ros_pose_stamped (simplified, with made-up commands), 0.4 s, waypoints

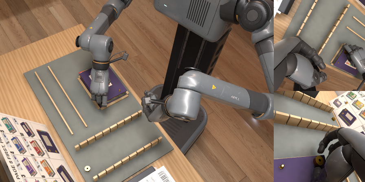R 431 -111 45, 2 1 -100, 83 56 2, 19, tips 17 22 108, 26 70 109, 6 44 74, -13 40 66. L 432 85 257, -50 -79 -36, -34 -20 92, 5, tips 17 -36 124, 24 -58 124, 6 -58 124, -14 -58 121. Camera 903 357 1091, -47 -31 -83, -63 77 6
right_pose: {position: {x: 0.4314, y: -0.1109, z: 0.0451}, orientation: {x: 0.471, y: 0.882, z: 0.008, w: 0.005}}
right_gripper: {position: 0.0186}
right_thumb: {thumb_x: 0.0174, thumb_y: 0.0219, thumb_z: 0.1079}
right_index: {index_x: 0.0261, index_y: 0.0699, index_z: 0.1093}
right_middle: {middle_x: 0.0056, middle_y: 0.0441, middle_z: 0.0744}
right_ring: {ring_x: -0.0131, ring_y: 0.0404, ring_z: 0.0663}
left_pose: {position: {x: 0.4316, y: 0.0851, z: 0.2574}, orientation: {x: 0.768, y: -0.298, z: -0.107, w: 0.557}}
left_gripper: {position: 0.0054}
left_thumb: {thumb_x: 0.0167, thumb_y: -0.0358, thumb_z: 0.1236}
left_index: {index_x: 0.0245, index_y: -0.0576, index_z: 0.1243}
left_middle: {middle_x: 0.0056, middle_y: -0.0579, middle_z: 0.1245}
left_ring: {ring_x: -0.0135, ring_y: -0.0579, ring_z: 0.1213}

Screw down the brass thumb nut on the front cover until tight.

right_pose: {position: {x: 0.4327, y: -0.1074, z: 0.0458}, orientation: {x: 0.247, y: 0.969, z: 0.011, w: 0.005}}
right_gripper: {position: 0.0185}
right_thumb: {thumb_x: 0.0173, thumb_y: 0.0215, thumb_z: 0.1077}
right_index: {index_x: 0.0262, index_y: 0.0701, index_z: 0.1094}
right_middle: {middle_x: 0.0056, middle_y: 0.0441, middle_z: 0.0750}
right_ring: {ring_x: -0.0131, ring_y: 0.0403, ring_z: 0.0668}
left_pose: {position: {x: 0.4318, y: 0.0850, z: 0.2573}, orientation: {x: 0.768, y: -0.297, z: -0.107, w: 0.557}}
left_thumb: {thumb_x: 0.0173, thumb_y: -0.0364, thumb_z: 0.1232}
left_index: {index_x: 0.0243, index_y: -0.0570, index_z: 0.1245}
left_middle: {middle_x: 0.0056, middle_y: -0.0580, middle_z: 0.1245}
left_ring: {ring_x: -0.0139, ring_y: -0.0578, ring_z: 0.1213}
